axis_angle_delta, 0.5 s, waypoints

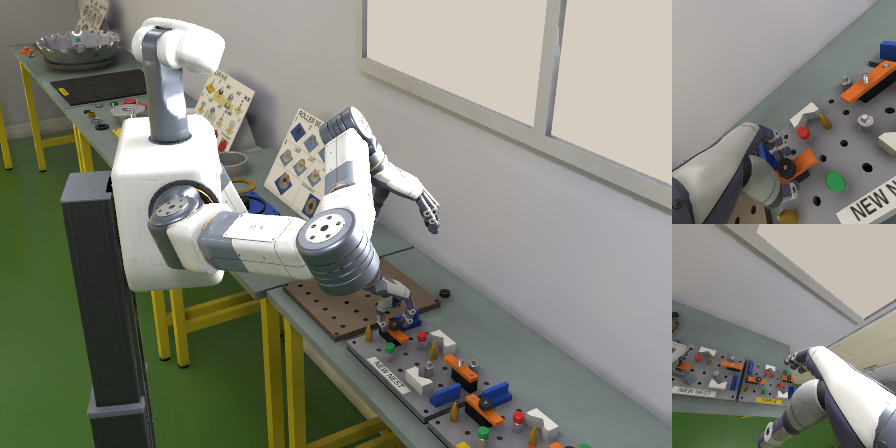R 460 -150 454, 0 0 -100, 100 0 0, 96, tips 15 -12 123, 21 106 124, 4 106 125, -13 107 122, -28 104 102. L 520 109 59, 1 -1 -100, -95 -30 0, 36, tips 15 -21 125, 24 -72 125, 6 -72 125, -10 -40 66, -22 -39 60. Base. Camera 133 -1459 1126, 14 88 -44, 99 -16 -1

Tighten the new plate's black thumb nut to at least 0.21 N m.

right position: 0.0 0.0 0.0
left position: -0.1 0.1 0.1; rotation: 0.02 0.01 1.00 55.9; gripper: 2.6; thumb: 0.0 -0.6 0.0; index: 0.0 0.4 0.1; middle: 0.0 0.4 0.1; ring: 0.0 0.0 0.0; little: 0.0 0.0 0.0
base: 0.0 0.0 0.0
